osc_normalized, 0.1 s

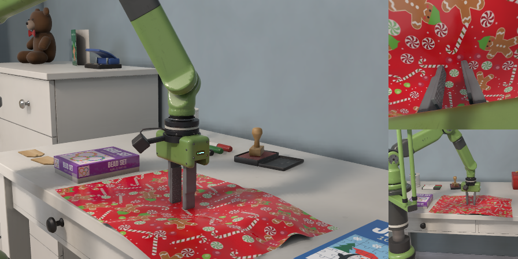R 457 -48 0, 0 0 -100, -67 74 0, 32. Camera 549 -886 306, -8 98 -19, 100 8 0

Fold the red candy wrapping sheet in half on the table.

[0.000, -0.006, 0.106, 0.000, 0.000, 0.000, 0.39]
